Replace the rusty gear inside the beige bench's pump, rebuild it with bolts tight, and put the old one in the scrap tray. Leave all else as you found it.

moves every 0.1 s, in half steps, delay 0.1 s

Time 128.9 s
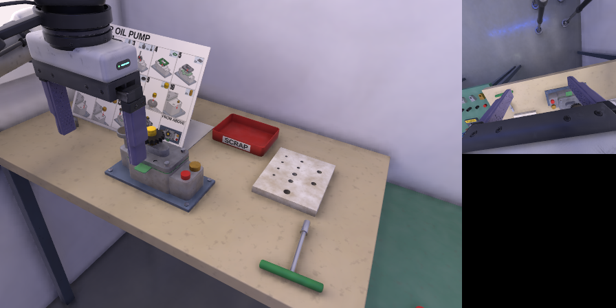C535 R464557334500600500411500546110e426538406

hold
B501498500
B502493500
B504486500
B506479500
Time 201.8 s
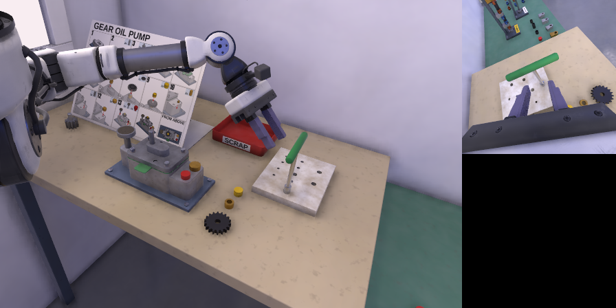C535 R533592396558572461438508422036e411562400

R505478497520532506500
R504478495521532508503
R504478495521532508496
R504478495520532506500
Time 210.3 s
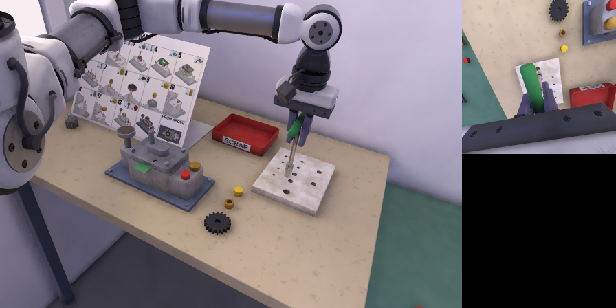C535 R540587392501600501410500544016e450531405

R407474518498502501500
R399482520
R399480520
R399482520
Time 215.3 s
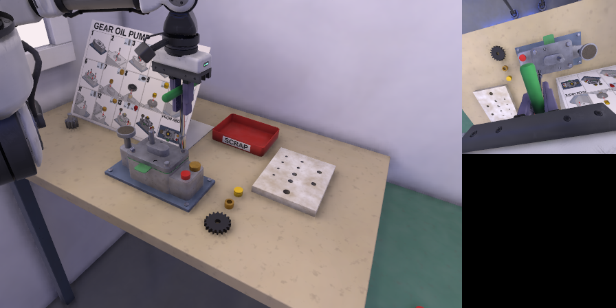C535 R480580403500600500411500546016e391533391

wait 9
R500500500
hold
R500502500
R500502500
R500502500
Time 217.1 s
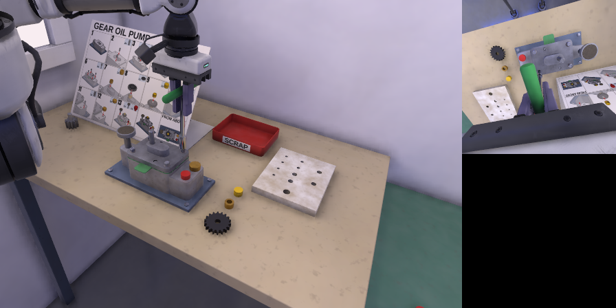C535 R480581403499600500411500546016e391533391

R500502500
R500502500
R500502500
R500502500
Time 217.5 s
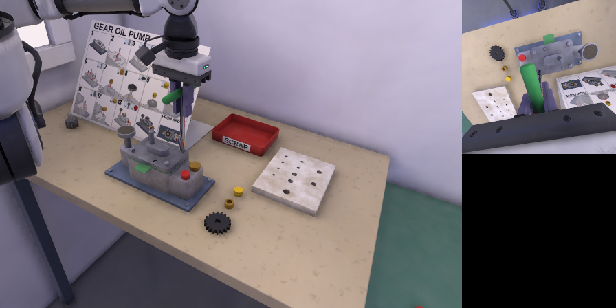C535 R480582403499600500411500546016e391533391

R500502500
hold
hold
R500500500
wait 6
R500502500
hold
hold
hold
R500504500
R499504498
R499502498
R500502500
hold
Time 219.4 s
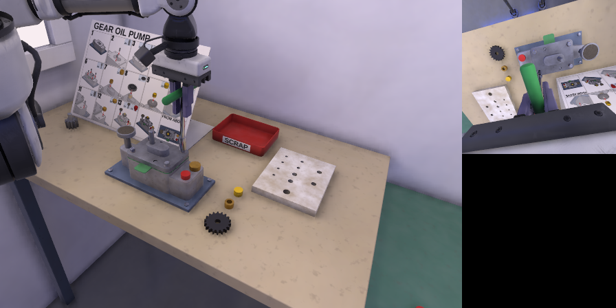C535 R480582403500600500411500546016e391534391

hold
R500504500
R501504502
R501502502
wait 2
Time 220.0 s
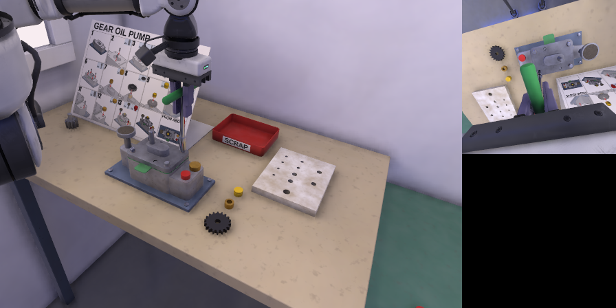C535 R480582403499600500411500546016e391534391

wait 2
R500504500
hold
R500502500
R498502501
hold
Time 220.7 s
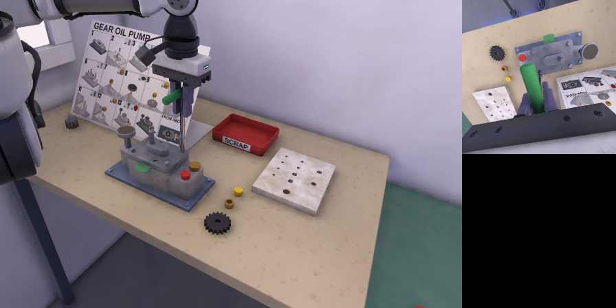C535 R480582403500600500411500546016e391534391

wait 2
R500504500
hold
R500502500
R502502499
hold
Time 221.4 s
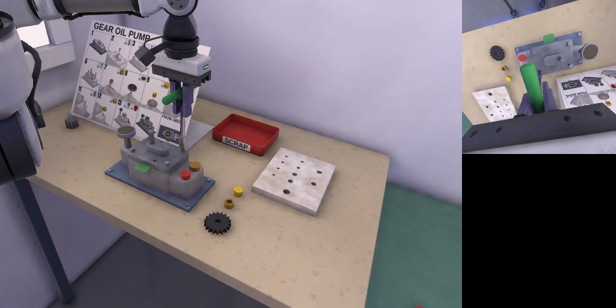C535 R480582403500600500411500546016e391534391

hold
hold
hold
R500504500
hold
R500502500
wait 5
R500498500
R504496502498500504500
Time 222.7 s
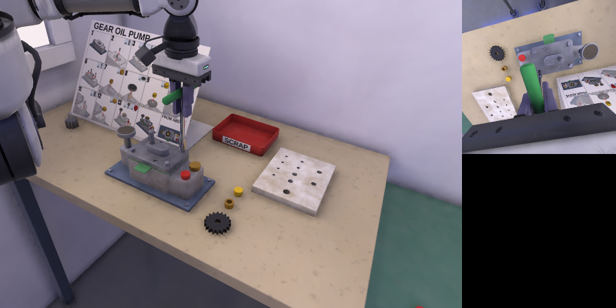C535 R480582403500600500411500546016e391534391

R504494502
R507494503496500505500
R503496501498500504500
hold
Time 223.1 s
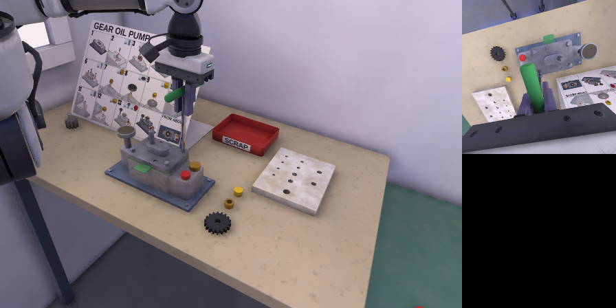C535 R481581403497600498411498546016e393532392

R500498500
hold
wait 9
R498500501
hold
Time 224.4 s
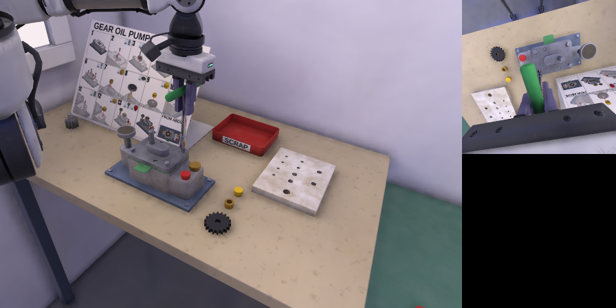C535 R481581403496600498411498546016e394532393

hold
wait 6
R499498498
hold
hold
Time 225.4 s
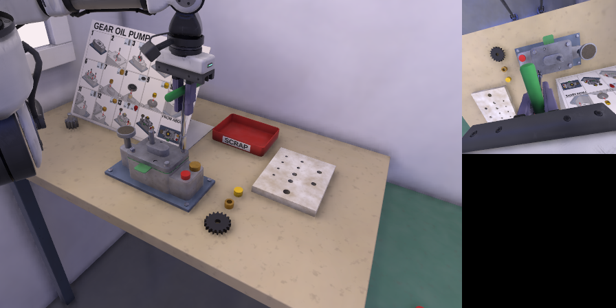C535 R481581403496600498411498546016e394532393

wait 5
R500500500
R500502500
R500504500
R500504500
R500504500
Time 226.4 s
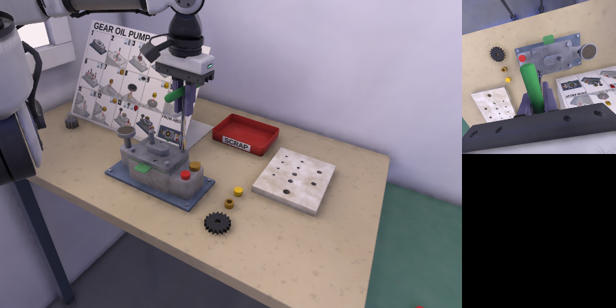C535 R481581403496600498411498546016e393532393

R500504500
R500504500
hold
R500500500
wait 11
R500502500
hold
R500502500500496500500
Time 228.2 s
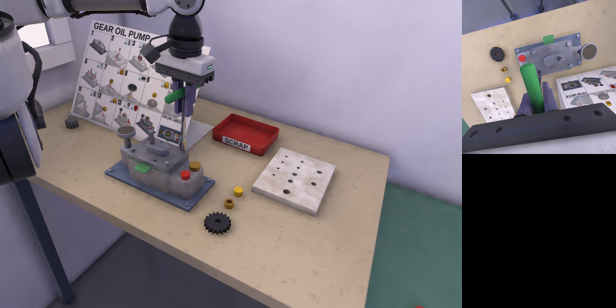C535 R481582403496600498411498546016e393533393

R500502500500490500500
R500504500500484500500
R500502500500482500500
R500502500500482500500
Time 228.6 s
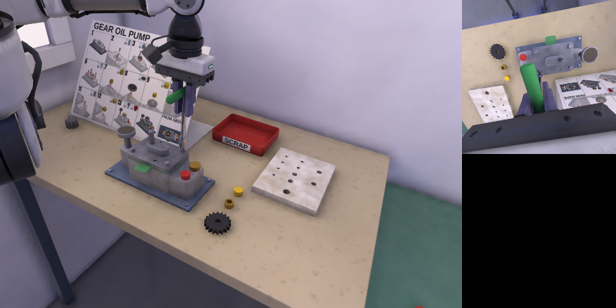C535 R481582403497600498408498539016e393532393

R500504500500484500500
R500504500500484500500
R500502500500482500500
R500502500498482501500
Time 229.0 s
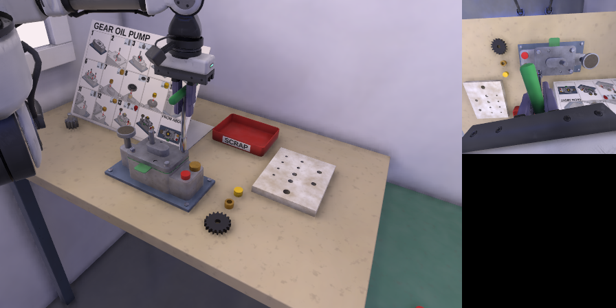C535 R481582403497600497404498528016e393532392

R500502500498482501500
R499504498500482500500
R500504500500482500500
R499502498500484500500
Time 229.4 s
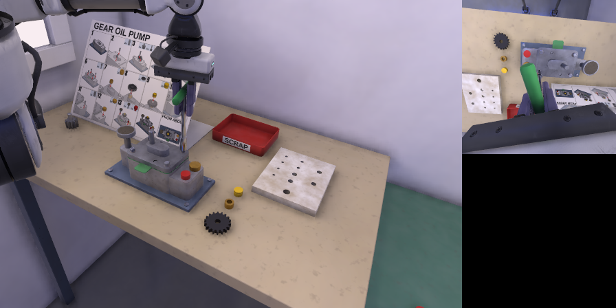C535 R481582403498600497401498515016e393531392

R500502500498484501500
R500502500498482501500
R500502500498482501500
R500502500500482500500
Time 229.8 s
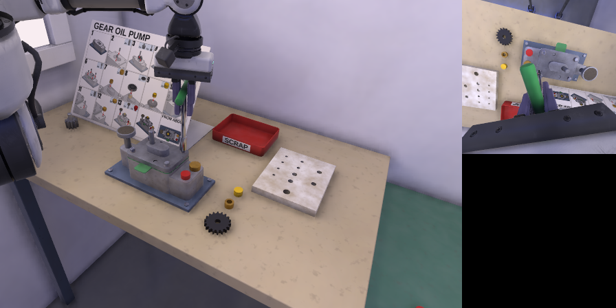C535 R481582403498600496400498503016e393530392

R500502500500482500500
R500502500500482500500
R499504498500484500500
R499502498500484500500
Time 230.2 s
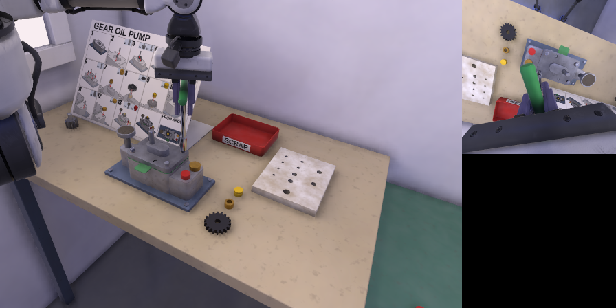C535 R481582403498600496400498492016e392529391

R500502500498482501500
R500502500498482501500
R503502501499484503500
R502502499501484502500
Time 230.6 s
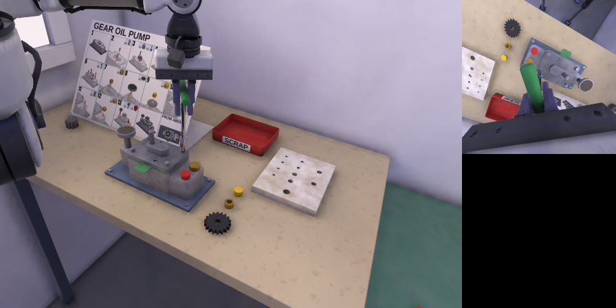C535 R481582403499600496402498479016e392529391

R500502500500482500500
R497504499499482498500
R499502498500482500500
R500502500498482501500
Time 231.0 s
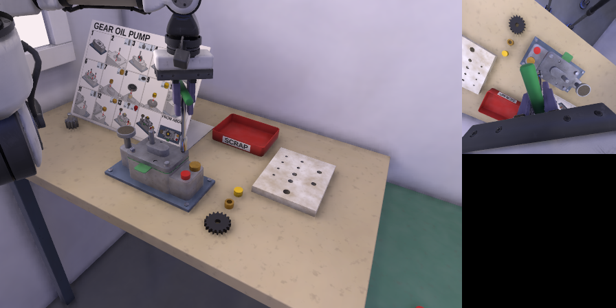C535 R481582403500600496406498467016e392528391

R500502500498482501500
R503502501498484501500
R500504500500484500500
R500502500500482500500
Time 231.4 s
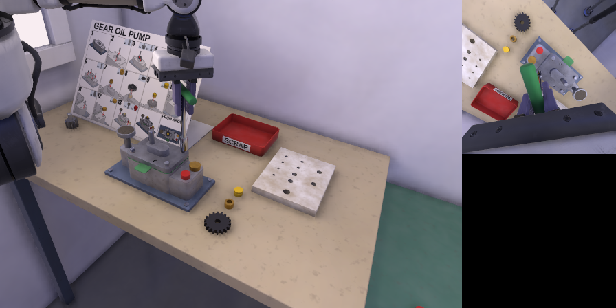C535 R481582403499600495410497456016e392527391

R500502500500482500500
R499502498500482500500
R499502498500484500500
R500504500500484500500
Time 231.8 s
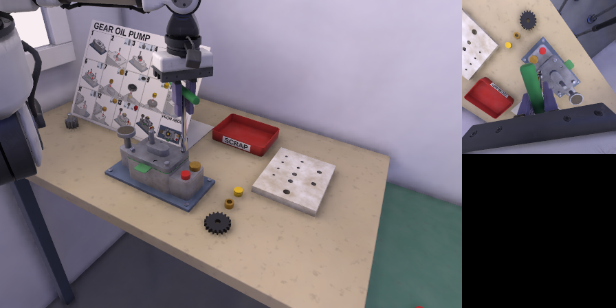C535 R481582403500600496416498446016e392526390

R501502502498484501500
R501502502498482501500
R500502500500482500500
R500502500500482500500
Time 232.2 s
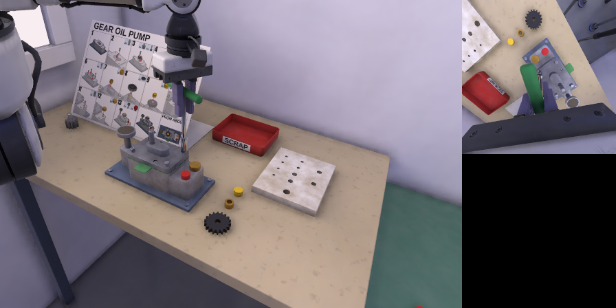C535 R481582403500600495424497435016e392525390

R502502499500482500500
R502502499500482500500
R502502499500484500500
R499502498499484498500
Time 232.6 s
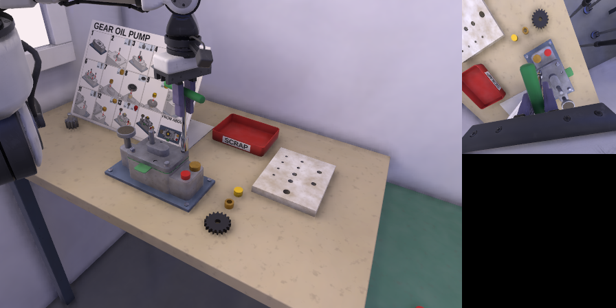C535 R481582403501600496432498426016e391524389

R499502498499482498500
R499502498500482500500
R500502500498484501500
R500502500498484501500
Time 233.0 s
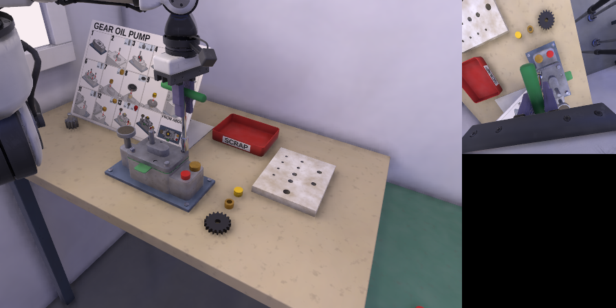C535 R481582403502600496442498419016e391523389

R503502501498482501500
R502502499500482500500
R502502499500484500500
R498502501499484498500
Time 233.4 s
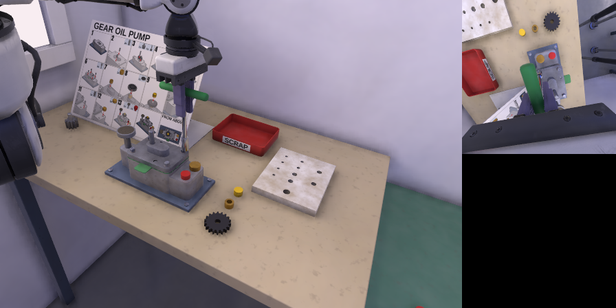C535 R481582403502600496452498412016e391522389

R498502501499482498500
R500502500500482500500
R501504497501484502500
R500504500498484501500
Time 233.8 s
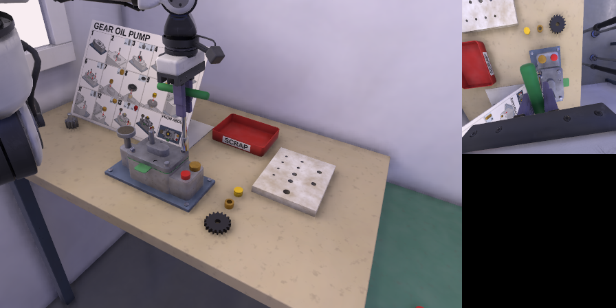C535 R481582403503600497463498407016e390521388

R502502499498482501500
R502502499500482500500
R500502500500482500500
R498502501499484498500
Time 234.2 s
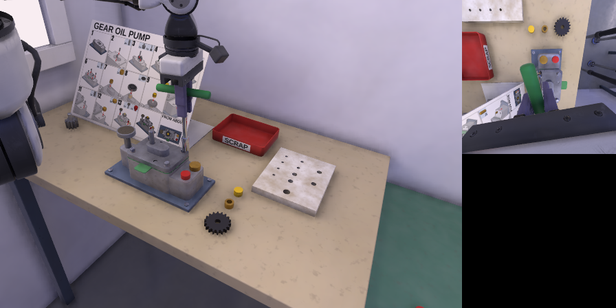C535 R481582403503600497475498403016e391519388

R498502501499484498500
R500502500500482500500
R500502500500482500500
R502502499500482500500
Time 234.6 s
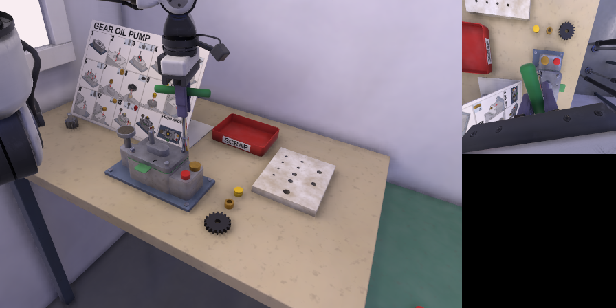C535 R481582403504600497487498401016e390519387

R502502499500484500500
R503502501498484501500
R503502501498482501500
R498502501499482498500
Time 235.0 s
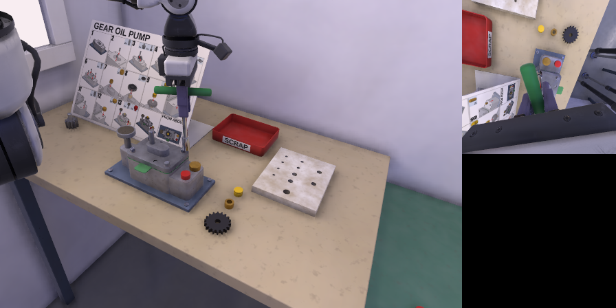C535 R481582403503600497498497400016e391517387

R497502499501484497500
R500502500500484500500
R500502500498482501500
R503502501498482501500
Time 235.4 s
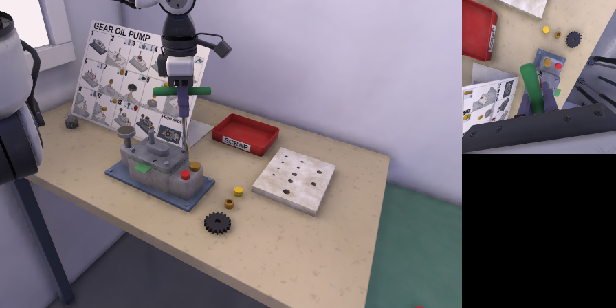C535 R481582403504600498511498401016e390516386

R502502499500482500500
R502502499500484500500
R498502501499484498500
R498502501499482498500
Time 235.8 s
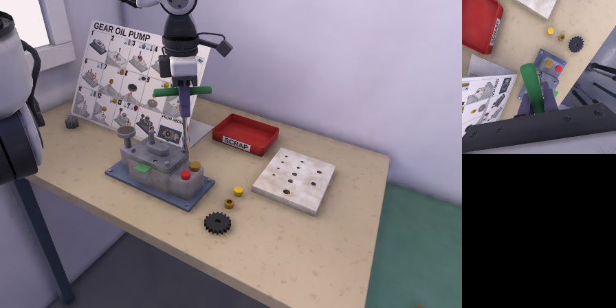C535 R481582403504600498523498403016e391514386

R500502500500482500500
R500502500500482500500
R500502500500484500500
R500502500500484500500
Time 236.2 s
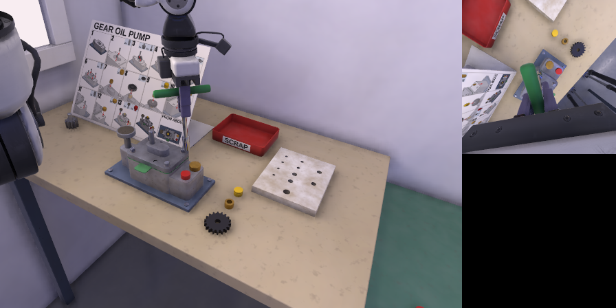C535 R481582403505600499535497406016e391513385

R500502500500482500500
R502502499500482500500
R502502499500482500500
R502502499500484500500
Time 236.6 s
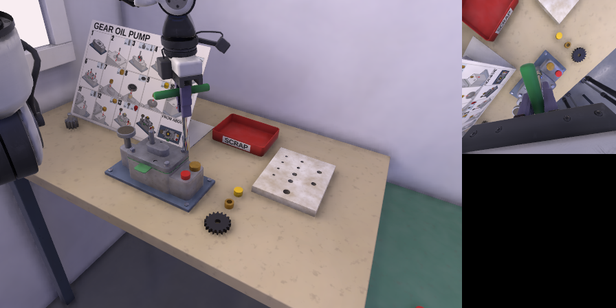C535 R481582403505600500546498411016e391512384

R500502500499484498500
R500502500499484498500
R500502500500482500500
R500504500500482500500
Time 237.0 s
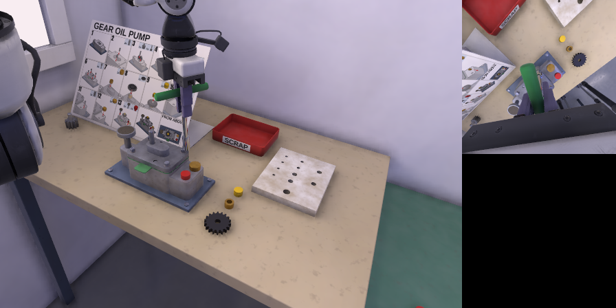C535 R481582403505600500556497417016e391511384

R500502500500482500500
R502502499500484500500
R502502499500484500500
R500502500499484498500
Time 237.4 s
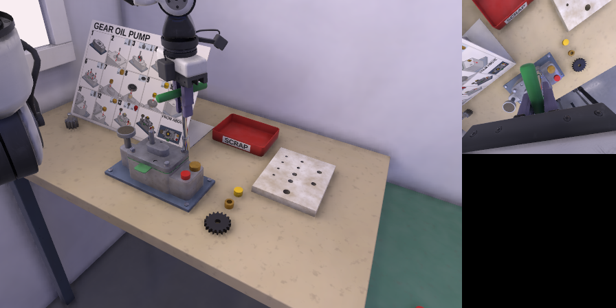C535 R481582403504600501566498425016e391509383

R500502500499482498500
R500502500500482500500
R500504500500482500500
R500504500500486500500
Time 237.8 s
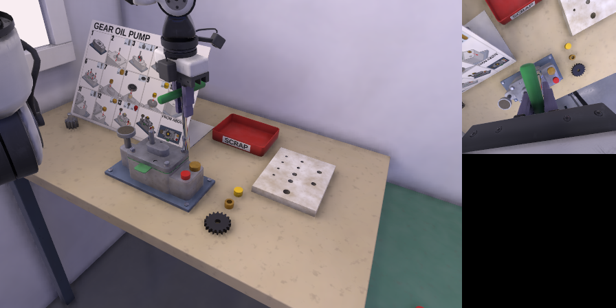C535 R481582403504600502575498434016e392507383

hold
hold
R500498500
R500494500
R500490500e499506503
